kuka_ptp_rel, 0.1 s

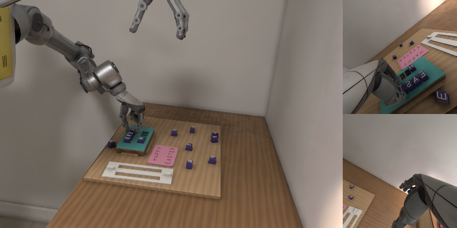R joints 103 40 -57 84 -108 98 -118, 630 6 1322, 0 0 -100, 100 0 0, 104, tips 9 -10 133, 25 112 135, 7 113 135, -11 113 131. L joints 0 66 -35 139 14 -74 71, 452 344 898, 0 0 -100, -99 -13 0, 5, tips 16 -36 134, 17 -67 135, 7 -48 67, -11 -46 60. Torso joints 782. Base. Camera 901 -885 1431, -22 92 -33, 96 27 9

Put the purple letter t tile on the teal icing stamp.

L: PTP_REL {A1 -0.05, A2 -0.08, A3 -0.05, A4 -0.10, A5 -0.11, A6 0.08, A7 -0.02}
L: GRIP(0.0)
